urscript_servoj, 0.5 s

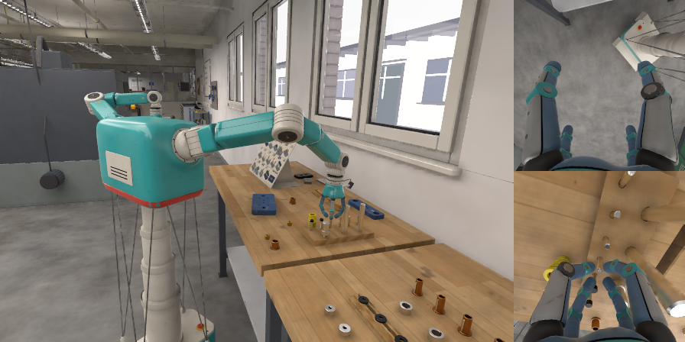R joints 92 96 -124 85 -65 58 -31, 374 -618 78, -1 1 -100, -90 -43 1, 20, tips 0 -17 123, 16 0 123, 0 16 123, -16 0 123. L joints 67 109 -46 129 -63 94 -48, 290 400 278, 0 0 -100, 0 -100 0, 126, tips 0 73 123, 73 0 123, 0 -73 123, -73 0 123. Torso joints 503. Base. Camera -614 -1068 529, 74 62 -26, 64 -77 1
servoj([1.6127, 1.6693, -2.1721, 1.4774, -1.1415, 1.0182, -0.5494]) # right
rq_move(214) # right
set_thumb([0.000, -0.017, 0.123]) # right
set_index([0.016, 0.000, 0.123]) # right
set_middle([0.000, 0.016, 0.123]) # right
set_ring([-0.016, 0.000, 0.123]) # right
servoj([1.1718, 1.9026, -0.8003, 2.2585, -1.0956, 1.6417, -0.8344]) # left
rq_move(0) # left
set_thumb([0.000, 0.073, 0.123]) # left
set_index([0.073, 0.000, 0.123]) # left
set_middle([0.000, -0.073, 0.123]) # left
set_ring([-0.073, 0.000, 0.123]) # left
set_torso([0.503])
set_base([0.000, 0.000, 0.0000])

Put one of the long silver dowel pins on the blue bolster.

servoj([1.5734, 1.6464, -2.1740, 1.4689, -1.1355, 0.9691, -0.5500]) # right
set_middle([0.000, 0.017, 0.123]) # right
set_base([0.000, 0.000, -0.0005])
